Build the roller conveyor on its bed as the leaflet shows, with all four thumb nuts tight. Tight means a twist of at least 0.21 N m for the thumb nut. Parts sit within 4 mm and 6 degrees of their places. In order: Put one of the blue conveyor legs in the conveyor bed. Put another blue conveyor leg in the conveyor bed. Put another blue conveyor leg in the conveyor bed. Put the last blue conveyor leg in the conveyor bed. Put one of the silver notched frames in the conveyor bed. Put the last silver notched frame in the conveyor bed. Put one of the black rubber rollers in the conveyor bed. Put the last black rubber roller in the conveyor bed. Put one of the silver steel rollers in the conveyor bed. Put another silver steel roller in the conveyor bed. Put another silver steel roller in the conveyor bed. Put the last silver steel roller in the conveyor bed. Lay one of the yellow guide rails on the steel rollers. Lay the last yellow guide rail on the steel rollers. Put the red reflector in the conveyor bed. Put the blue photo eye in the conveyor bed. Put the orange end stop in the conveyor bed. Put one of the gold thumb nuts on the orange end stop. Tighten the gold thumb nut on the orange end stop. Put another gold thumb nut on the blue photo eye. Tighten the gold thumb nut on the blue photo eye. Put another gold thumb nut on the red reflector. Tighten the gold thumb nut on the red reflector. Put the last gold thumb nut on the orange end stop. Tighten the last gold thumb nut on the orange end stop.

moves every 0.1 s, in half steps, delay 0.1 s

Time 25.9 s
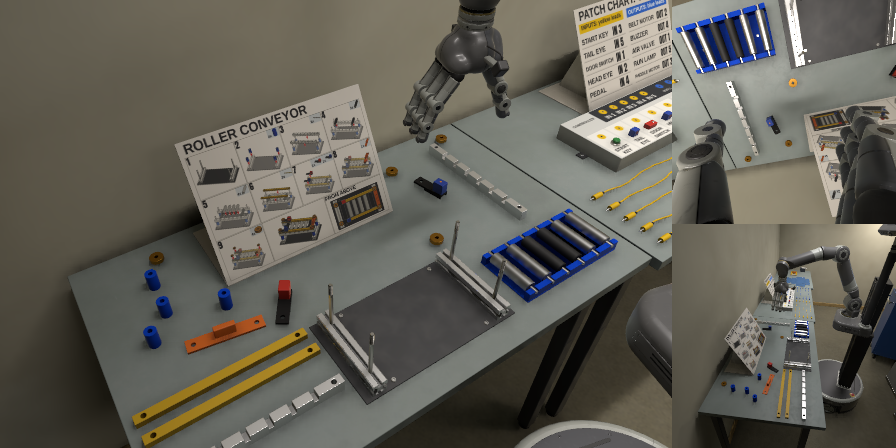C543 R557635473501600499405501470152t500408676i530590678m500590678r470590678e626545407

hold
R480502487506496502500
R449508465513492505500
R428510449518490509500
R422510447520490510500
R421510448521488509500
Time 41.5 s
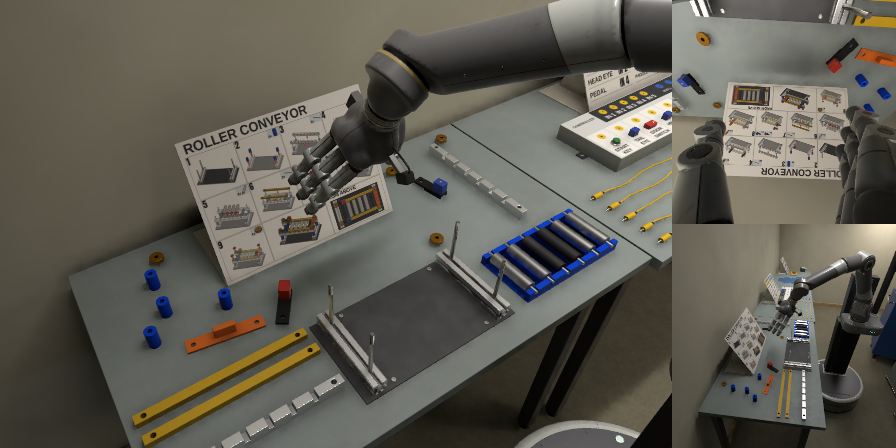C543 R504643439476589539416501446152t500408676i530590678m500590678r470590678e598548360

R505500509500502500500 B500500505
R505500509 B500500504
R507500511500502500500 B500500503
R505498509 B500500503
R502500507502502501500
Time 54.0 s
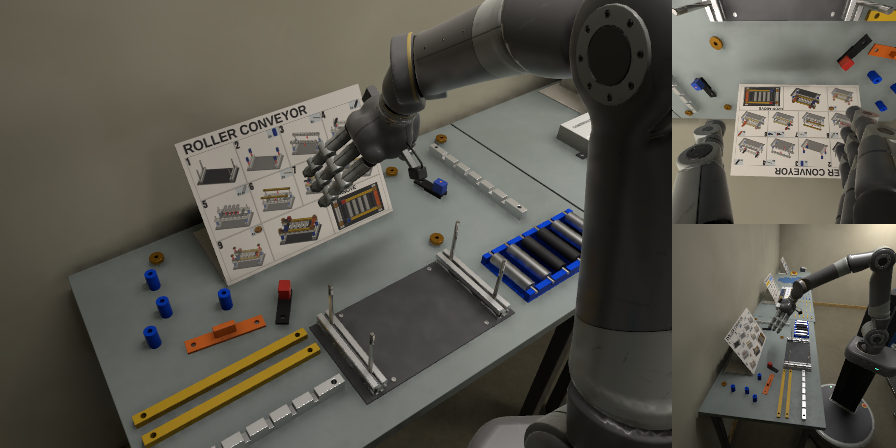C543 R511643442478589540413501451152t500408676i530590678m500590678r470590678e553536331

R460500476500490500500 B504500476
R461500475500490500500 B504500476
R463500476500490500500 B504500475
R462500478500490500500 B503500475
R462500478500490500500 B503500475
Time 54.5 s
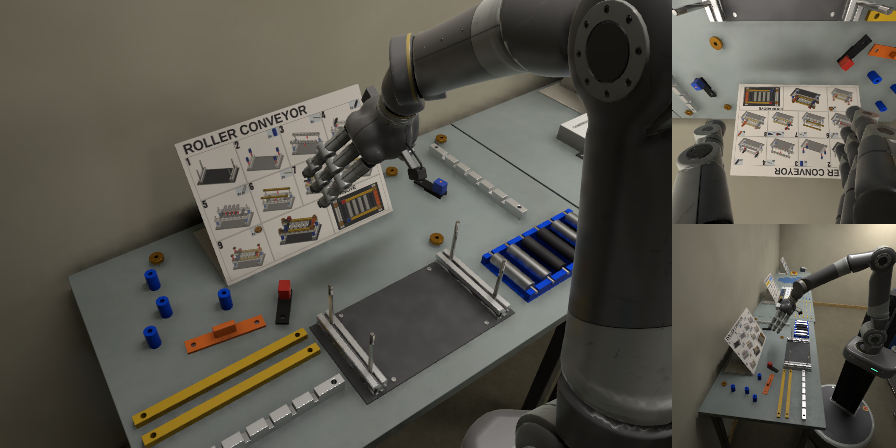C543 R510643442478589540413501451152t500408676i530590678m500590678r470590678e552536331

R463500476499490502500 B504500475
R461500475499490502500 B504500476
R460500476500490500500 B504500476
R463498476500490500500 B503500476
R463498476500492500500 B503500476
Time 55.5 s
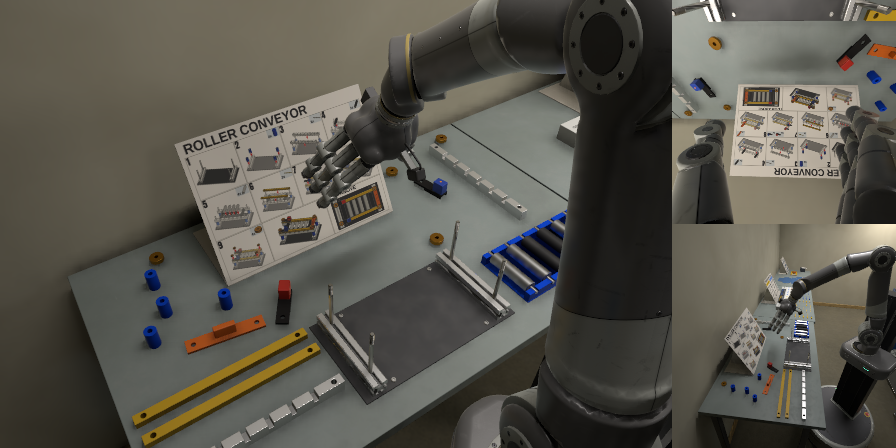C543 R511643442478589540413501451152t500408676i530590678m500590678r470590678e551535331

R463500479500492500500 B503500479
R463500479500492500500 B503500479
R468498480500490500500 B503500479
R468500480500492500500 B503500479
R468500480500492500500 B503500480
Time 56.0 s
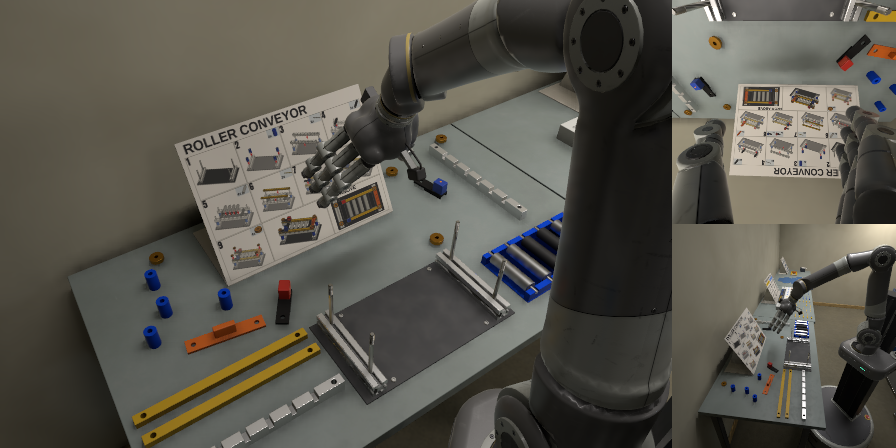C543 R510643442478589540413501451152t500408676i530590678m500590678r470590678e551535331

R468500480500492500500 B503500481
R469500481499492502500 B503500482
R469500481499492502500 B503500482
R471500482500492500500 B503500482
R472500483500492500500 B503500483
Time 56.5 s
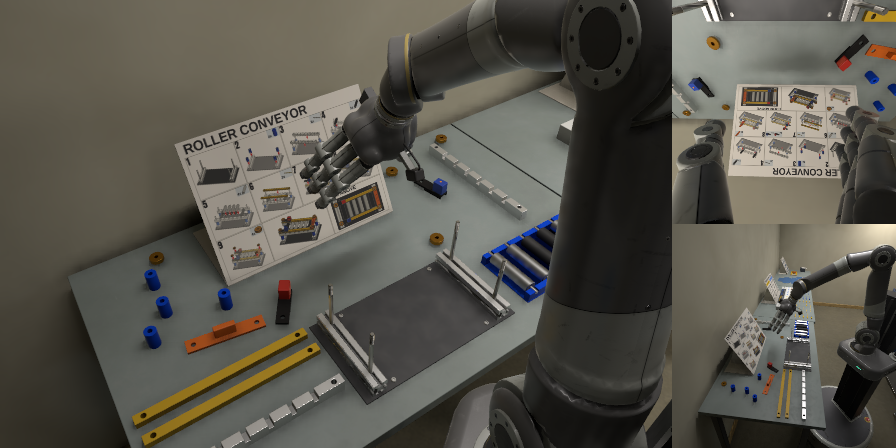C543 R509643441478589540413501450152t500408676i530590678m500590678r470590678e550534331

R472500483500492500500 B502500484
R472500483500494500500 B502500484
R475498483500494500500 B502500485
R475498486500494500500 B502500486
R475500486500494500500 B502500486
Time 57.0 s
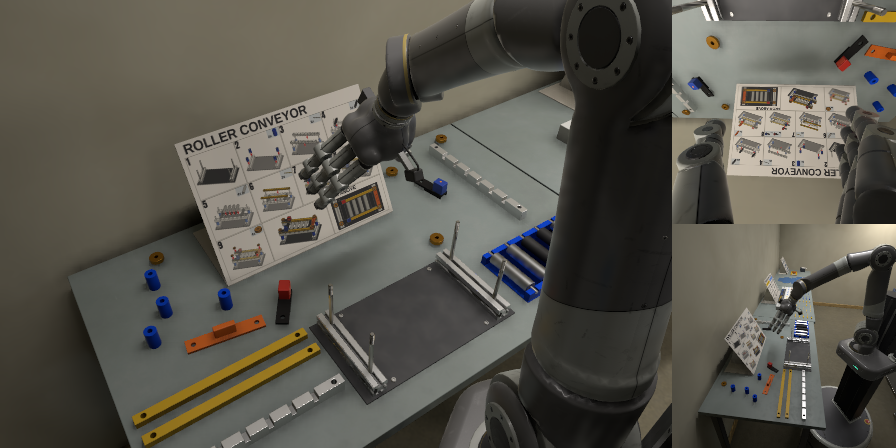C543 R509642441478589540414501450152t500408676i530590678m500590678r470590678e550534331

R477500487500494500500 B502500487
R479500488500494500500 B502500488
R479500488499494502500 B502500489
R481500488499494502500 B502500489
R483500489500496500500 B501500490
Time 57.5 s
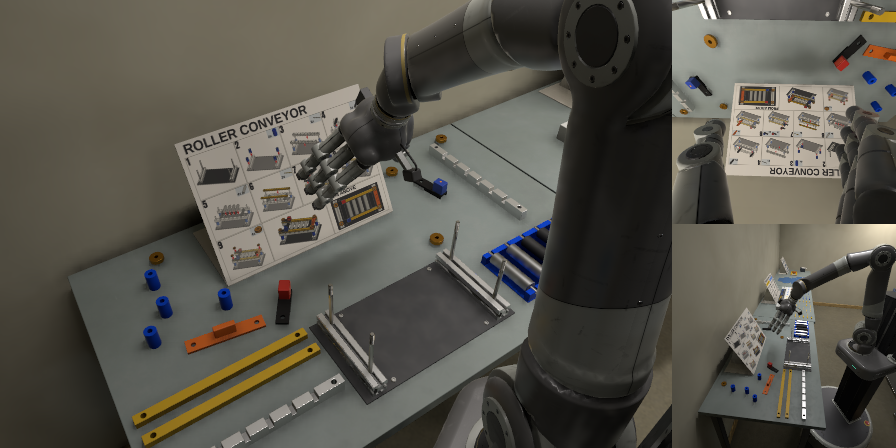C543 R508643441477589540414501449152t500408676i530590678m500590678r470590678e550534331

R483500489500496500500 B501500491
R483500489500496500500 B501500492
R485500490500496500500 B501500492
R486500492500496500500 B501500493
R488500493 B501500494
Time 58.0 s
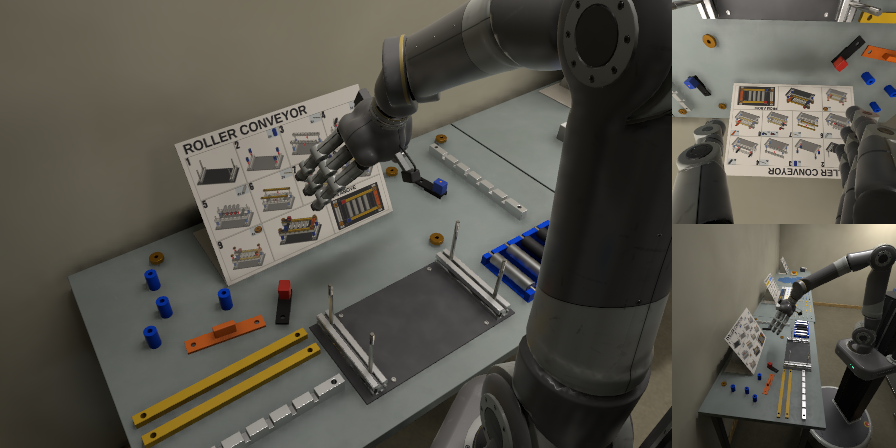C543 R507643440477589540414501449152t500408676i530590678m500590678r470590678e550534331

R489500494500498500500 B501500495
R491500495500496500500 B501500496
R491498495 B501500496
R492500497
R495500496 B500500498
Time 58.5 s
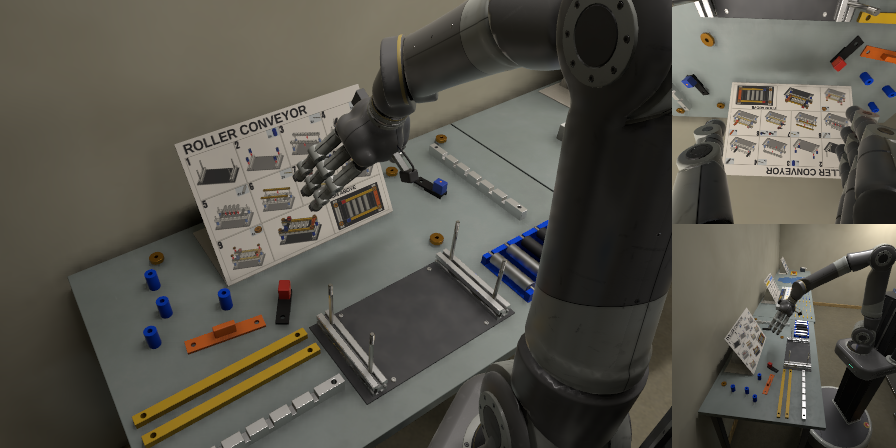C543 R506643440477589540414501448152t500408676i530590678m500590678r470590678e550534331

R495500496500498500500
hold
R496500499
hold
hold
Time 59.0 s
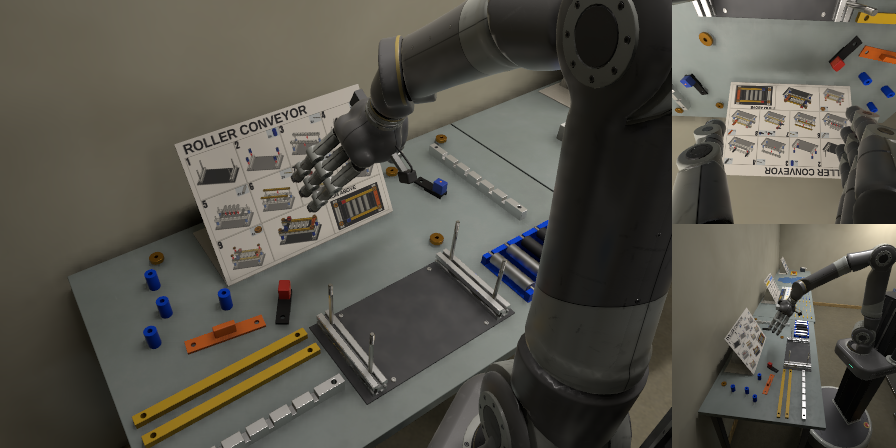C543 R505643440477589539415501448152t500408676i530590678m500590678r470590678e550534331

hold
Ri500502499r500502499
Ri500511495r500511495
Ri500517491r500517491
Ri500523487r500523487
Ri500521487r500521487
Ri500518487r500518487
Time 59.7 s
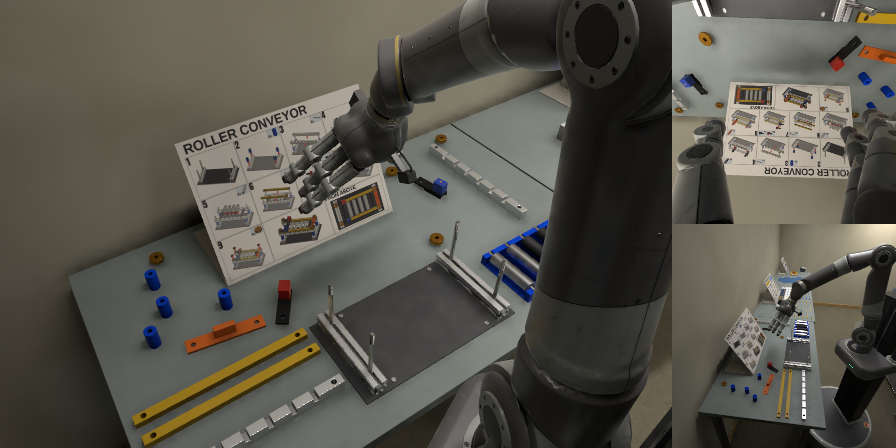C543 R505643440477589539415501448152t500407676i530615665m500590678r470615665e550534331

hold
hold
hold
R475506470492496494500
R450512441483492486500
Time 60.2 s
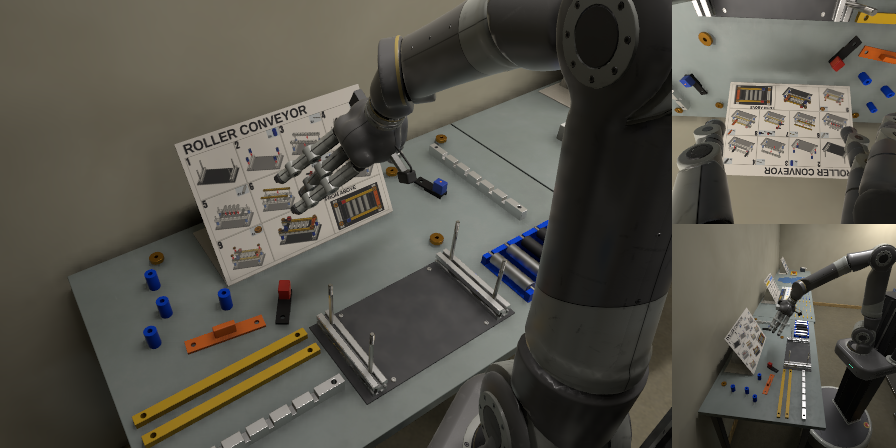C543 R504643437478590537416501446152t500407676i530624658m500590678r470624658e549534330

R440514430480492484500
R442514432477492484500
R445512431477490484500
R443510430480490484500
R443512430480492484500
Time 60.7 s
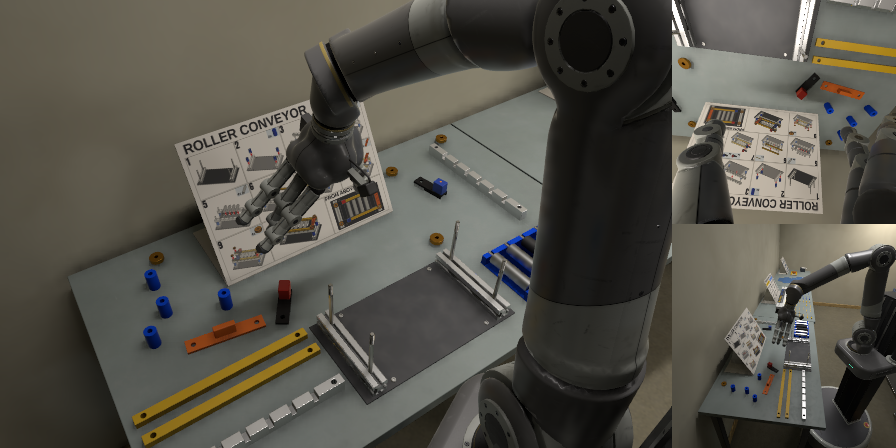C543 R488647417490598517421502439152t500407676i530624658m500590678r470624658e545534333

R442512432478492486500
R443514433477492484500
R448514436478492486500
R468510460486494492500
R490502487
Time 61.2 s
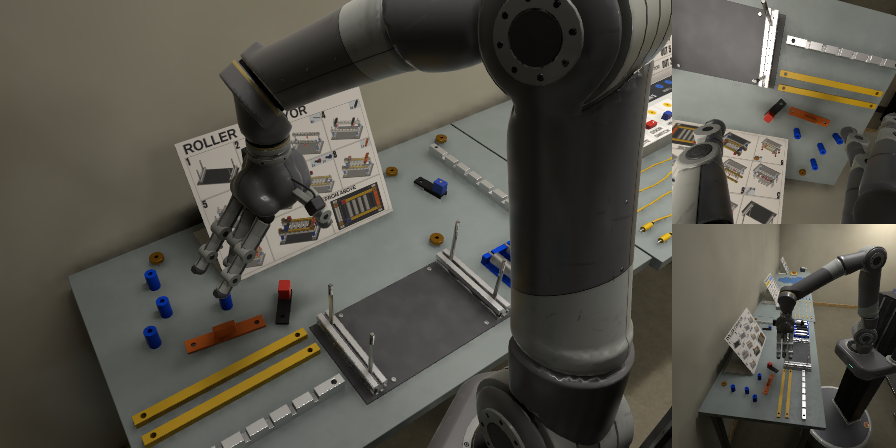C543 R475650401502600500426501433152t500407676i530624658m500590678r470624657e538536340

hold
hold
hold
hold
R478522516500504500500t500508500m500492500
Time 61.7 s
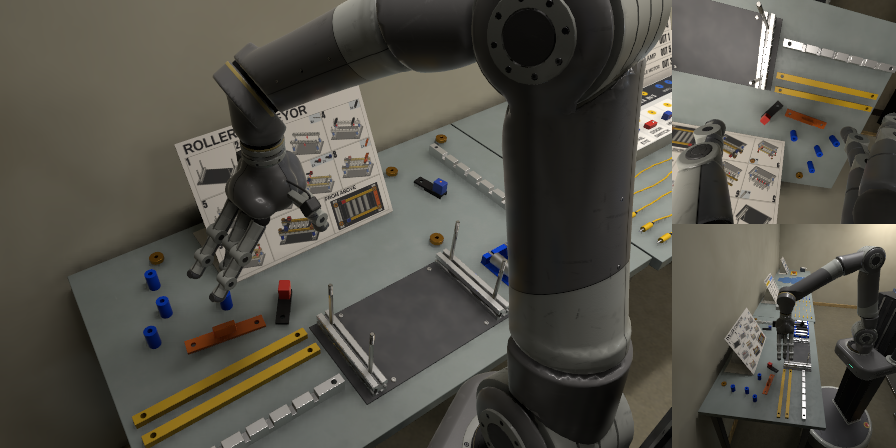C543 R475650400502600499426501433152t500407676i530624658m500590678r470624657e538537341

R454544530500508500500t500512500m500488500
R444554535500508500500t500511500m500489500
R447552535500510500500t500509499m500490499
R448550533502510501500t500507499m500489499
R444552535502508501500t500507500m500489500
